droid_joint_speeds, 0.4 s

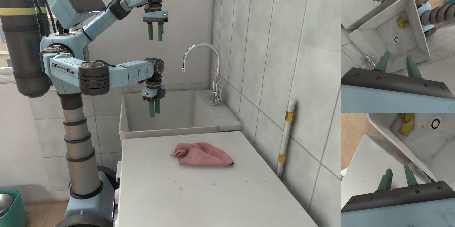R joints 88 59 -92 111 -92 86 -91, 417 -282 966, 0 1 -100, 59 80 1, 34. L joints 127 -5 -100 53 -53 102 -72, 449 -52 1258, 0 0 -100, -76 65 0, 45. Torso joints 301. Camera 351 -1358 1427, 12 91 -40, 99 -13 -1

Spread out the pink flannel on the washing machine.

[0.00, 0.22, -0.03, -0.63, 0.06, -0.05, -1.36, 0.73, 0.01, -0.01, 0.00, -0.02, 0.00, 0.01, -0.01, 0.59, -0.005]
